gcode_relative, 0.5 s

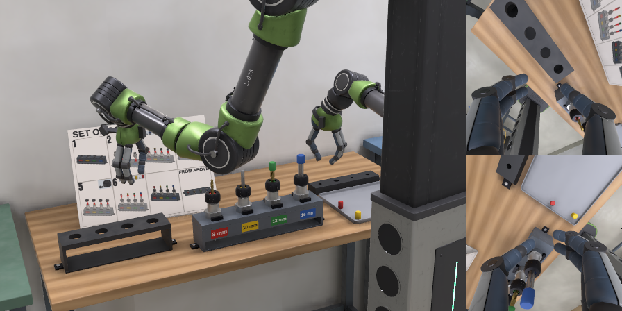R 484 -199 1001, 0 1 -100, -87 -49 0, 28, tips 0 -23 145, 12 22 147, -12 22 146. L 561 367 1057, 0 0 -100, 59 -80 1, 51, tips 0 35 146, 12 -33 146, -12 -33 147. Base. Camera -957 954 1690, 81 -47 -35, -51 -86 -3

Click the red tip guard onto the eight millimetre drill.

T1 G91 G1 X-0.1 Y-38.4 Z-94.6 A0.1 B0.0 C-14.6 S27.6
T2 G91 G1 X0.0 Y0.0 Z0.0 A0.0 B0.0 C0.0 S51.7
